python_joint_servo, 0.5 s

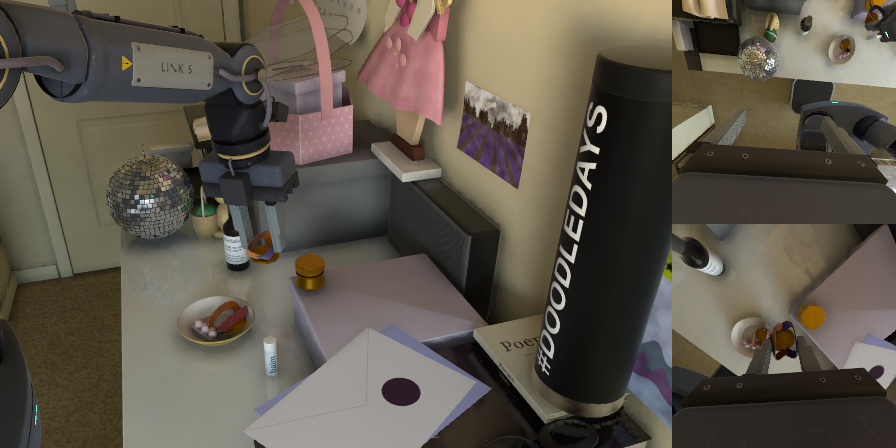R joints -48 49 -12 70 -11 68 -10, 487 104 151, 13 2 -99, 79 -61 9, 36. L joints 16 -10 15 73 -19 115 -10, 280 349 410, 0 0 -100, 0 -100 0, 110. Torso joints 592. Camera 369 -568 539, 27 84 -48, 95 -31 0
right.servo_j([-0.834, 0.854, -0.209, 1.223, -0.193, 1.192, -0.171])
right.gripper.move(0.036)
left.servo_j([0.271, -0.183, 0.256, 1.278, -0.337, 2.012, -0.169])
left.gripper.move(0.110)
torso.move(0.592)

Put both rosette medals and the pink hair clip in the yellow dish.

right.servo_j([-1.011, 0.877, -0.273, 1.441, -0.105, 0.999, 0.210])
right.gripper.move(0.027)
left.servo_j([0.270, -0.181, 0.258, 1.274, -0.338, 2.014, -0.166])
